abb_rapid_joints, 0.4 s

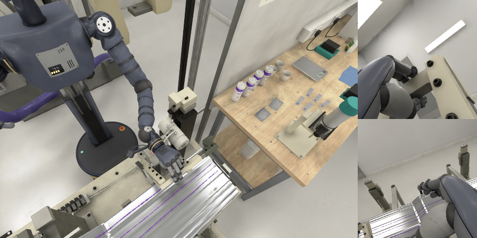R joints 70 60 -22 129 -114 92 -78, 488 -229 817, 46 64 -61, 83 -55 5, 96, tips 15 -12 123, 21 106 124, 4 106 125, -13 107 122, -28 104 102. L joints 36 12 -35 79 -49 -34 73, 756 126 519, 84 3 -54, -54 -1 -84, 0, tips 17 -38 122, 28 -55 124, 7 -49 122, -11 -43 55, -23 -42 51. Torso joints 856. Camera 887 -40 1271, -38 38 -84, 62 78 7
T_ROB_R: MoveAbsJ [70.0,59.9,-22.1,128.7,-113.6,91.7,-78.0], vmax, fine, tool0;
T_ROB_R: g_MoveTo 96.0;
T_ROB_R: Set_thumb [14.9,-12.0,123.1];
T_ROB_R: Set_index [21.1,105.6,124.2];
T_ROB_R: Set_middle [3.9,106.2,125.3];
T_ROB_R: Set_ring [-12.5,106.7,121.6];
T_ROB_R: Set_little [-28.2,104.3,102.2];
T_ROB_L: MoveAbsJ [35.8,12.3,-34.9,79.0,-48.9,-34.1,72.6], vmax, fine, tool0;
T_ROB_L: g_MoveTo 0.0;
T_ROB_L: Set_thumb [16.6,-37.6,122.4];
T_ROB_L: Set_index [28.3,-54.9,124.5];
T_ROB_L: Set_middle [6.6,-48.5,122.0];
T_ROB_L: Set_ring [-10.8,-43.4,55.4];
T_ROB_L: Set_little [-22.6,-42.2,50.7];
Set_torso [855.6];

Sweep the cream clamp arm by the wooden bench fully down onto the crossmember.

T_ROB_R: MoveAbsJ [70.0,59.4,-22.6,127.8,-114.1,91.5,-78.5], vmax, fine, tool0;
T_ROB_L: MoveAbsJ [46.0,12.2,-41.2,64.3,-19.7,-35.2,57.6], vmax, fine, tool0;
T_ROB_L: Set_thumb [21.9,-75.0,101.7];
T_ROB_L: Set_index [19.2,-36.2,115.8];
T_ROB_L: Set_middle [5.0,-36.6,114.1];
T_ROB_L: Set_ring [-10.7,-43.5,55.5];
T_ROB_L: Set_little [-22.1,-42.2,50.7];
